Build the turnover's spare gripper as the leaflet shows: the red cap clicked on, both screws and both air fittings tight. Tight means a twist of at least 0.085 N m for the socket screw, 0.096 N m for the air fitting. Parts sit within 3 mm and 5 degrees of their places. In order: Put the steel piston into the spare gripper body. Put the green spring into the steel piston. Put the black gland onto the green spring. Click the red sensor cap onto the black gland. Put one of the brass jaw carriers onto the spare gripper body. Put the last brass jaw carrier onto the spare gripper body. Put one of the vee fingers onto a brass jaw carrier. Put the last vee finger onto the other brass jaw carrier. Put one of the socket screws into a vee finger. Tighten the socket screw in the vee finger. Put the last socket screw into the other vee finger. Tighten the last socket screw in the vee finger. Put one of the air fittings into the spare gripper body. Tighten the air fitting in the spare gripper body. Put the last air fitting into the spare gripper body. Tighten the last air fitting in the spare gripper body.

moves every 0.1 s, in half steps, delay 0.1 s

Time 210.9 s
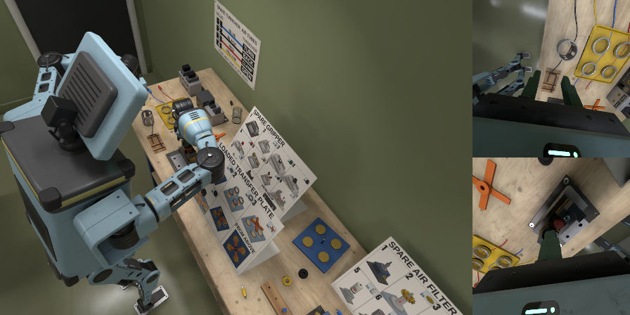C552 R460769476500600500479500402000e490710406 L401753516500600500586500551041e324706520

R501506498500612500500
R500506500500570500500
R500506500499526502500
hold
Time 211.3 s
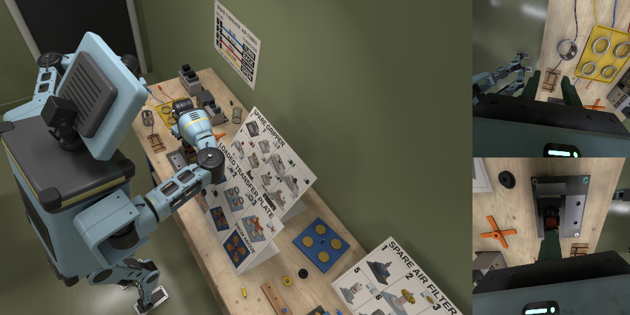C552 R460769476500600500425500433000e490710405 L401753516500600500586500551041e324706520

hold
R500502500
R500498500500492500500
R500496500500452500500
R500494500501408498500
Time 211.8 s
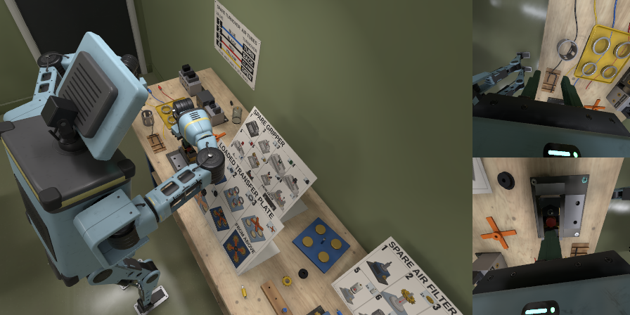C552 R460769476499600500430499429000e490710406 L401753516500600500586500551041e324706520

R500498500501386498500
R500500500500382500500
R500502500500382500500
R500500500501380498500
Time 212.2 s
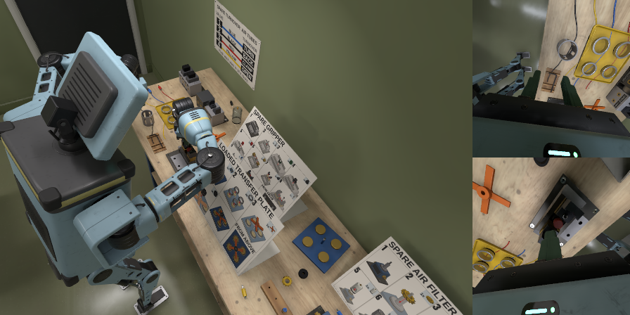C552 R460768476499600500506500400000e490710406 L401753516500600500586500551041e324706520

R500500500501382498500
R500500500500382500500
R500500500500384500500
R500500500501382498500
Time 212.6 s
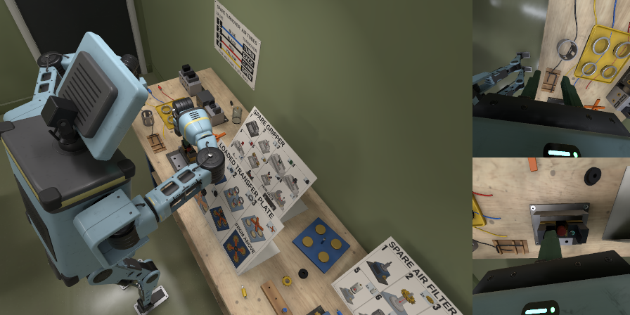C552 R460768476499600500582500443000e490710406 L401753516500600500586500551041e324706520

R500500500501382498500
R500502500500382500500
R500502500500382500500
R500500500500382500500
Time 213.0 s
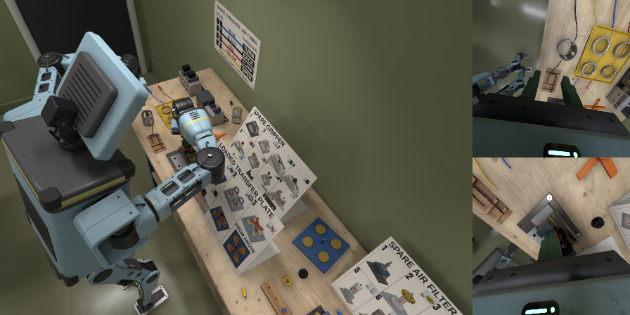C552 R460768476500600500599500516000e490710406 L401753516500600500586500551041e324706520

R500500500501384498500
R500500500501384498500
R501500498500382500500
R500500500500380500500
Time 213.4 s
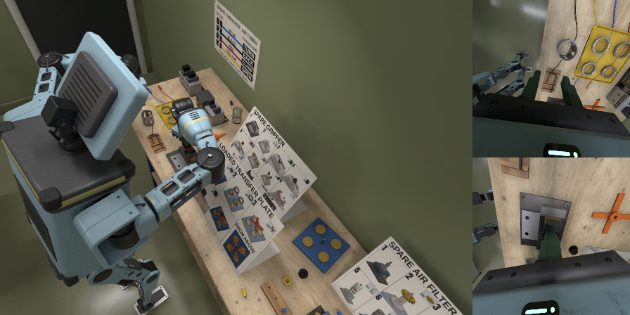C552 R460768476500600500539500592000e490710405 L401753516500600500586500551041e324706520

R500500500500382500500
R500500500500382500500
R500500500500382500500
R500502500501382498500
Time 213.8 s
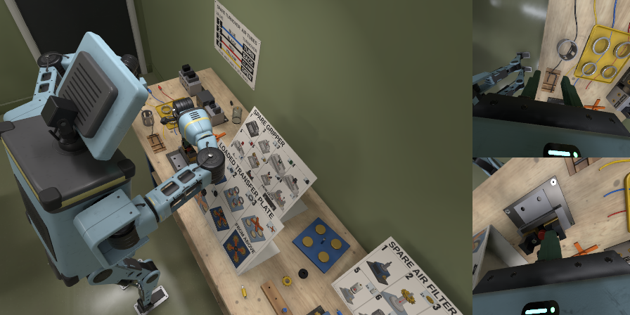C552 R460768476499600500463500593000e490710405 L401753516500600500586500551041e324706520

R500502500501384498500
R500500500500384500500
R500500500498382499500
R500500500501390498500
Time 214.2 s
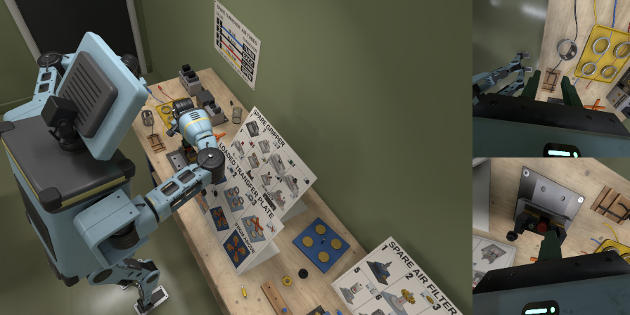C552 R460768476499600500404499529000e490710405 L401753516500600500586500551041e324706520

R500506500500432500500
R500510500500486500500
R500508500500546500500
R500506500500594500500
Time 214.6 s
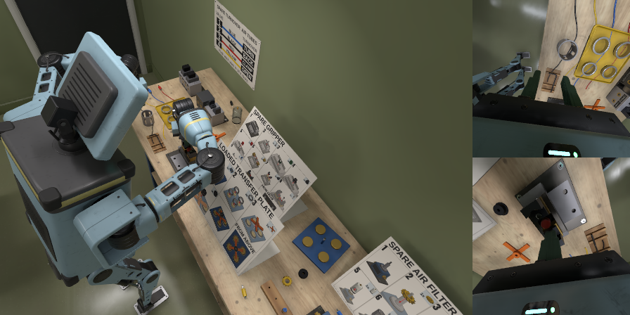C552 R460769476500600500402500480000e490710406 L401753516500600500586500551041e324706520

R500506500500616500500e499496502
R500506500499620502500
R502506501499620502500
R502506501500620500500
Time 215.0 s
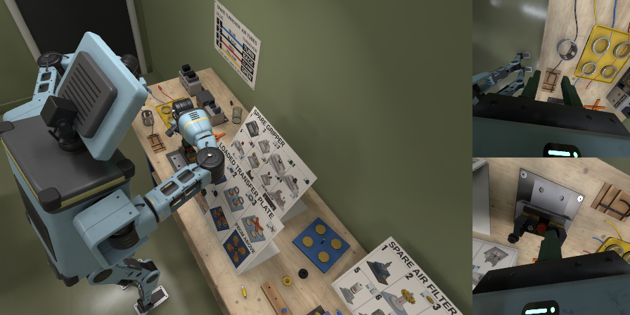C552 R460769476500600500416500554000e490709405 L401753516500600500586500551041e324706520

R502506501500620500500
R502506501500620500500
R502506501500620500500
R502506501500620500500
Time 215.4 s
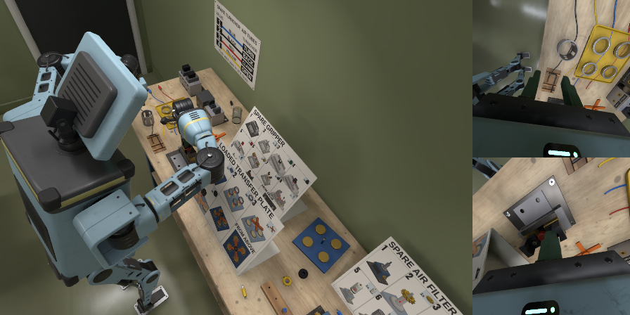C552 R460769476500600500489500599000e490710406 L401753516500600500586500551041e324706520

R502506501500622500500
R502506501500622500500
R503506500500620500500
R503506500500620500500
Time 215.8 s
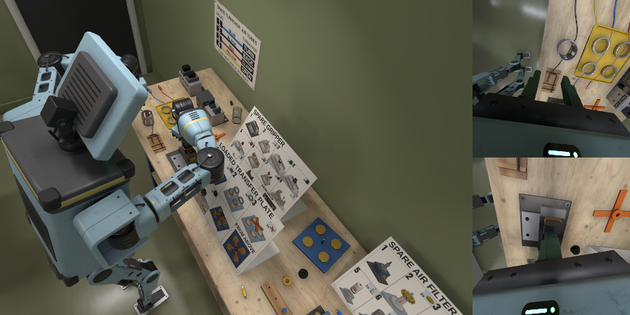C552 R460769476500600499571500571000e489710406 L401753516500600500586500551041e324706520

R503506500500620500500
R503506500500620500500
R503506500500620500500
R503506500500622500500
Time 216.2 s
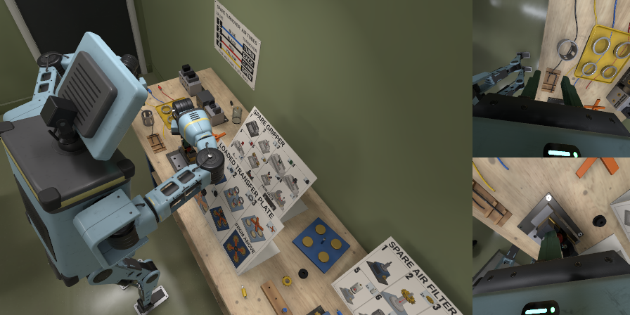C552 R460769476500600500598500479000e490711406 L401753516500600500586500551041e324706520

R501506498500620500500e500498500
R501506498499620502500
R501506498499620502500
R501506498499620502500
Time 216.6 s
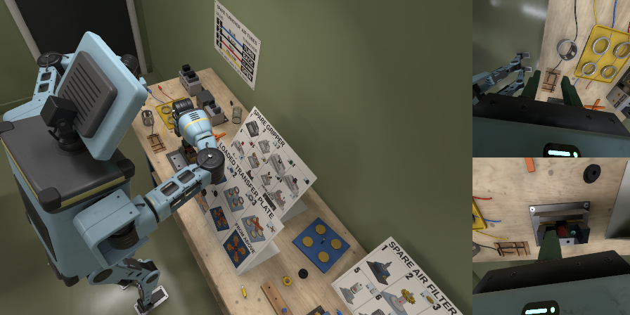C552 R460769476500600500555500416000e490710405 L401753516500600500586500551041e324705520

R501506498500620500500
R500506500497622500500
R500506500499620502500
R500506500499614502500
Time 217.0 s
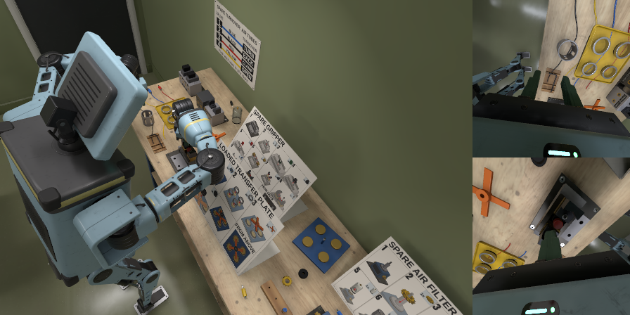C552 R460769476500600500458500409000e490711405 L401753516500600500586500551041e324705520

R500506500500570500500
R500506500500526500500
hold
hold
